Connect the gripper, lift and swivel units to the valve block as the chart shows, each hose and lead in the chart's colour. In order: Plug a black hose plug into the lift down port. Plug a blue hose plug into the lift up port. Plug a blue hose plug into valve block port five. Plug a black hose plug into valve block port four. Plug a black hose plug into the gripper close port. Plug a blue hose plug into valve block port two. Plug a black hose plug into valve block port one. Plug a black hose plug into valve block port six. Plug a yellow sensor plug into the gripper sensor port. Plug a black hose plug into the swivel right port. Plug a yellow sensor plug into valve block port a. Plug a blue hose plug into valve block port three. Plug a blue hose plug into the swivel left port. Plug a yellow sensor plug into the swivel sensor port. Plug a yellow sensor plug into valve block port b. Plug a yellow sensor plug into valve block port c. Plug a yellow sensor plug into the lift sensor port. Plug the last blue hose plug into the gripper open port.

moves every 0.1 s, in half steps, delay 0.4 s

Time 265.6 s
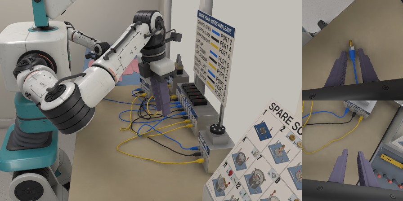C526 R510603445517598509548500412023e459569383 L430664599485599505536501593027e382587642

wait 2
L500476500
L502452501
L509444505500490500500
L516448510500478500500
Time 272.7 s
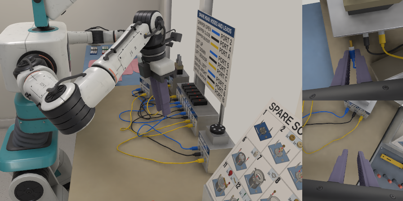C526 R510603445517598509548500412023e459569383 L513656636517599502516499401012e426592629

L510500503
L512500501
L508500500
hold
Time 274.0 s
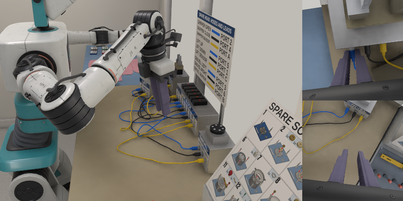C526 R509603445518598509548499412023e459569384 L518656637514599503518500402012e434591624

hold
hold
L508500502501500496500
L502500501501500498500
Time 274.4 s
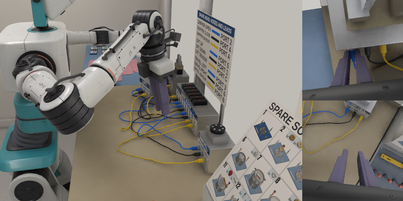C526 R509602445518598509548499412023e459569384 L519656637515599503518500402012e435591623

L498500499500500500500
L494498498499500502500
hold
hold
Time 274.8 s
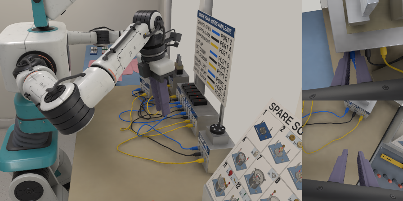C526 R509603445518598509548500412023e459569383 L519656637515599503518500402012e435591623

hold
L498498499500500500500
hold
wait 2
L500500500
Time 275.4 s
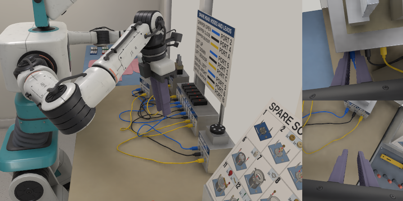C526 R510603445517598509548500412023e459569383 L519656637515599503518500402012e434591623

hold
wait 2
L500500500500500500511
hold
hold
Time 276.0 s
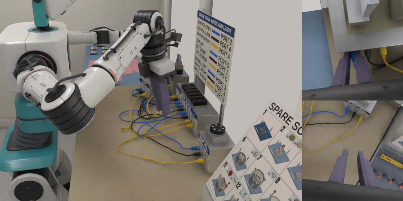C526 R510603445517598509548500412023e459569384 L519656637515599503518500402012e435591623

hold
hold
hold
L496478499499500502500
L492452498
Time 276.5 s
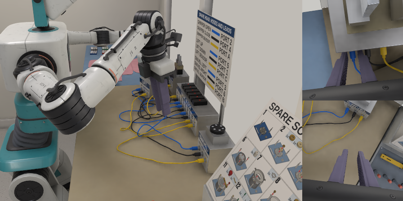C526 R510603445517598509548500412023e459569383 L519656637515599503518500402023e435591623

L492428498
L492414500
L494402500
L494398498499500502540
L493396496499502502540
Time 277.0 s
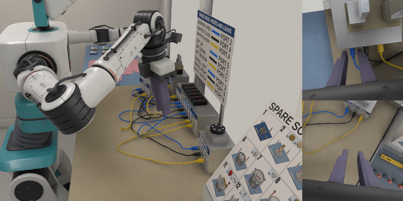C526 R510603445517598509548500412023e459569383 L518646637514599503518500402023e434587624

L489396493500500500540
L474406481499498502540e488456505
L458420464499496502540
L441446449499494502533e461482529
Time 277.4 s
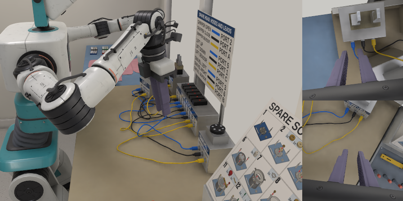C526 R510603445517598509548500412023e459569383 L517627637514599503518500402023e435580624

L428472435499494504500e447482536
L421492429498494506500e441478534
L420500427497494505500e449484528
L421504425497494505500e453486523
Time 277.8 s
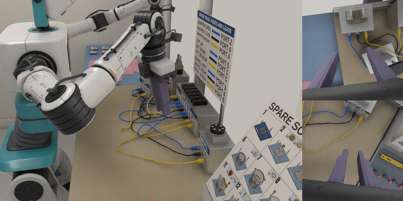C526 R510603445517598509548500412023e459569384 L508607629514599504520501402084e430571628

L419504425497494505500e460484516
L419504425496492507500e465492514
L421502425496492507500e475498510
L421502425497494505500e480496507
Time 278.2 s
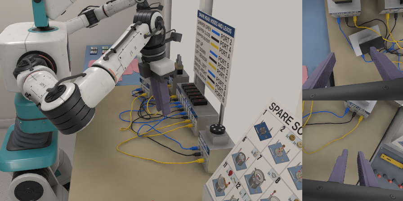C526 R510603445517598509548500412023e459569384 L493605616512599504524501403084e421568633

L426504429497494505500
L457518443496490507500
L497532464495488509500
L542540499495490509500
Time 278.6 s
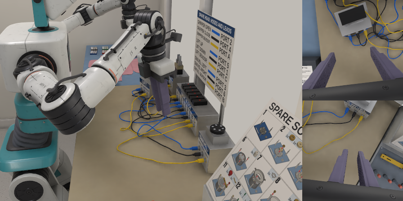C526 R510603445517598509548500412023e459569384 L474606598508600504530501405084e411565637

L573540530497492505500
L586538543497494503500
L587538546498494501500
L586538543498494501500
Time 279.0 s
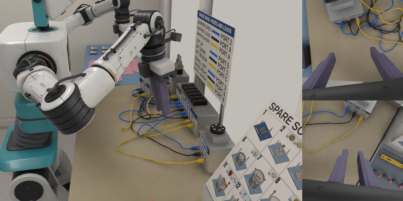C526 R510603445517598509548500412023e459569384 L472611591503600503537501407084e415566635

L582538541500494500500
L562544531500496500500e530508481
L538548520
L520552511
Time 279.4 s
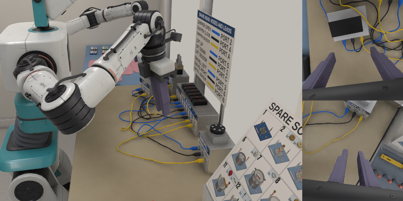C526 R510603445518598509548499412023e459569384 L488618599500600500541500409084e422569633

L507556504
L502550501
L500540500501498498500
L500522500
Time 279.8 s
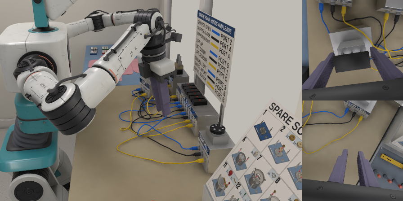C526 R510603445517598509548500412023e459569384 L500628605499600500544500410084e430572628

L500506500
hold
hold
L500500500500500500460
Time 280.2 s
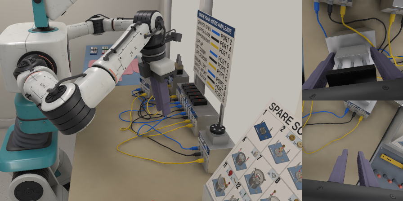C526 R510603445517598509548500412023e459569384 L500638605499600500544500410084e429576629

L500500500500500500460
L500500500500500500460
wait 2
L500500500500500500460
L500500500502500501490
L500500500502502501490
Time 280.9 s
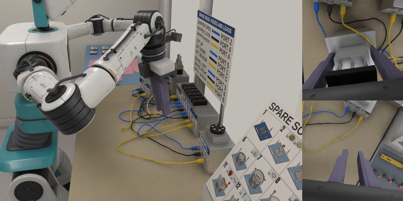C526 R510603445517598509548500412023e459569384 L500638605500600500544500410064e429577629

L500500500502502501490
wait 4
L500490500
L502482501
L508476502502504501500
L515474504502506501500
L522478504502506499500
L524484502503504497500
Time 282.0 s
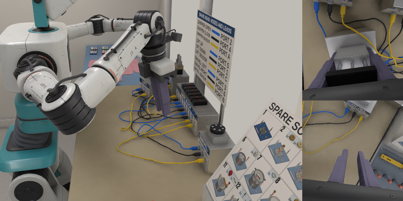C526 R510603445517598509548500412023e459569384 L500638605500600500544500410064e429577629

L519494499503502495500
L511502499
hold
L511502499502498499520
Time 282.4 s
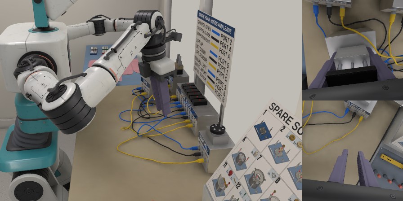C526 R510602445517598509548499412023e459569384 L502638606497600499540500408064e431577627

hold
hold
hold
L511502499
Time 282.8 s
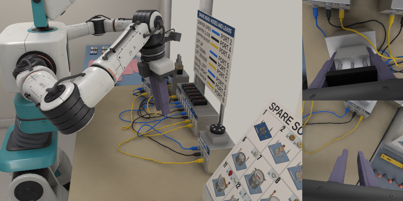C526 R509602445518598509548499412023e459569384 L502638606499600500539500408064e431577627

hold
hold
hold
hold
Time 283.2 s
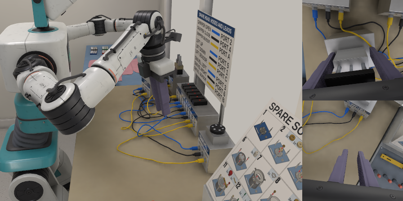C526 R510603445517598509548500412023e459569384 L504638606500600500539500408084e432577627

L500482500
L500464500
L500448500e503470497
L500442500
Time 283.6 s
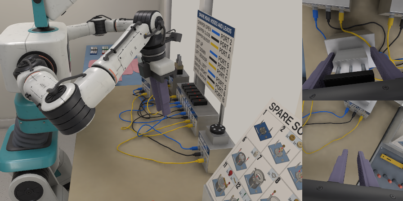C526 R510603445517598509548500412023e459569384 L504638606500600500540501408084e432577627

L501450498
L501466498
L500482500
hold
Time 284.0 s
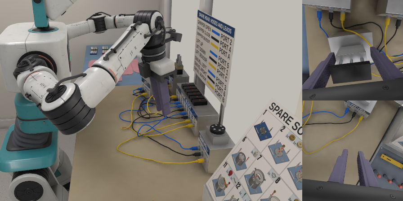C526 R510603445517598509548500412023e459569384 L504630606500600501540501408084e432573626

hold
hold
L500478500
L498454501500502500500
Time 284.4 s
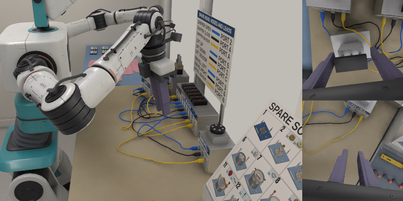C526 R510603445517598509548500412023e459569384 L504623606500600501540501408084e433570626

L487432503501504498500
L472426505501508496500
L444440510502516492500
L417462515501524488500
L404480520502528486500e398508556
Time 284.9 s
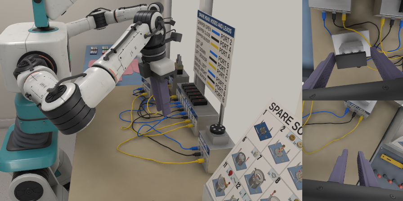C526 R510603445517598509548500412023e459569384 L503618606500600500539501408084e433568625

L402488519503530488500e392510548
L403494516503528488500e395514536
L412496514501526490500e395518528
L430496513500520492500
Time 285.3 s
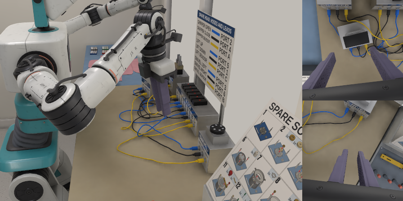C526 R510603445517598509548500412023e459569384 L492606608506600501528500404084e422565632

L452496508501514496500
L477500502
hold
hold
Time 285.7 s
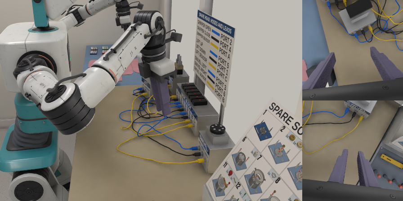C526 R510603445517598509548500412023e459569383 L471604612517599502508500400084e398568641

L500500500500500500500
hold
B499500500
B491500500
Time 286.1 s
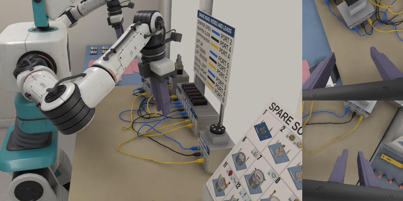C526 R510603445517598509548500412023e459569383 L465603613519598501501501400084e391569642

B477500500
B462500500
B451500500
B447500500
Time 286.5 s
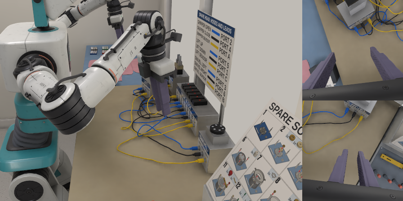C526 R509603445517598509548500412023e459569383 L465603613519598501501501400084e391569642

B449500499
B456500499
B469500500
B485500500
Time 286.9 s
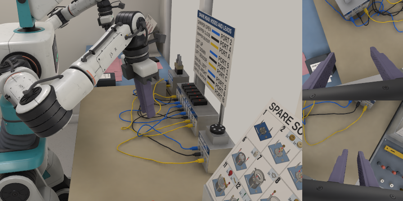C526 R495603441517598509548500412023e444569380 L451603609519598501501501400084e377569638

hold
hold
hold
hold
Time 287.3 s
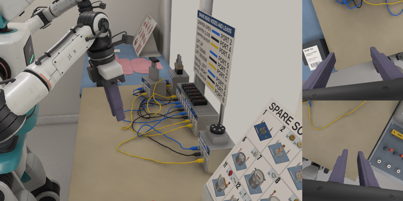C526 R476602436518598509548499412023e425569375 L431603604520598501501501400084e358569633

hold
hold
hold
E500498
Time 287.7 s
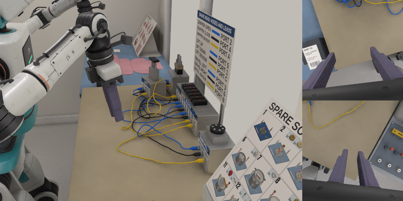C526 R476603436517598509548500412023e425569374 L432603604519598501501501400084e358569633

E500494
E500493
hold
hold
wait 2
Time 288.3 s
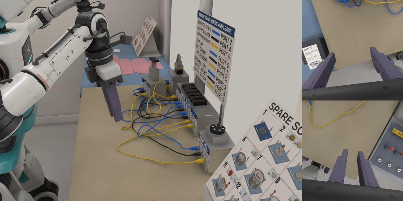C526 R476603436517598509548500412023e425569374 L432603604519598501501501400084e357569633

hold
hold
hold
hold
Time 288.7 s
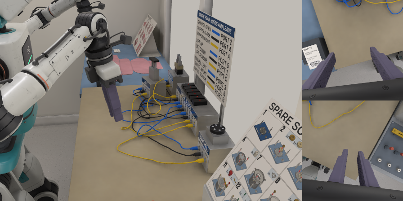C526 R476603436517598509548500412023e425569374 L432603604519598501501501400084e357569633

hold
hold
hold
hold
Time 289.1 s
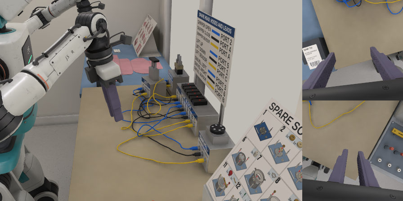C526 R476603436517598509548500412023e425569374 L432603604519598501501501400084e357569633

hold
hold
hold
hold
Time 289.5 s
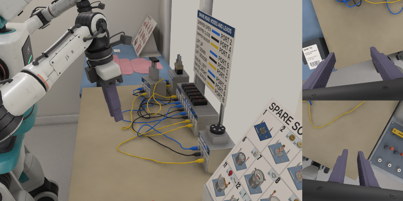C526 R476603436517598509548500412023e425569374 L432603604519598501501501400084e357569633

done
